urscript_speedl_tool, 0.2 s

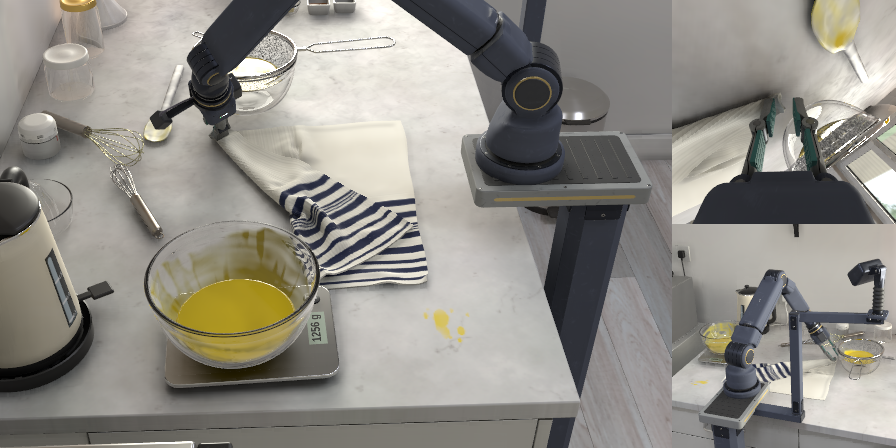R -204 850 1368, -7 82 57, -54 -51 67, 23. Camera 879, 0 62 79, 100 0 0

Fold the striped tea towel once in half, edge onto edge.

speedl(in_tool([0.000, 0.000, 0.000, 0.00, 0.00, 0.00]), a=5)
rq_move(182)
